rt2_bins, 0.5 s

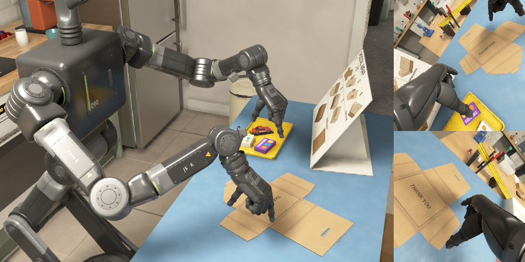R 563 -81 67, -16 0 -99, 99 -1 -16, 72, tips 15 -12 123, 15 106 124, 6 44 75, -10 40 66, -21 39 59. L 511 247 138, -9 6 -99, -90 42 11, 72, tips 15 12 123, 15 -106 124, 6 -44 75, -10 -40 66, -21 -39 60. Base. Camera 834 -1014 869, -36 79 -50, 92 39 -3

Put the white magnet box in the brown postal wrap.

0 128 128 124 128 128 128 65 128 128 128 128 128 128 128 128 128 128 128 128 128 128 128 195 78 90 129 134 95 65 128 128 128 128 128 128 128 128 128 128 128 128 128 128 128 128 128 128
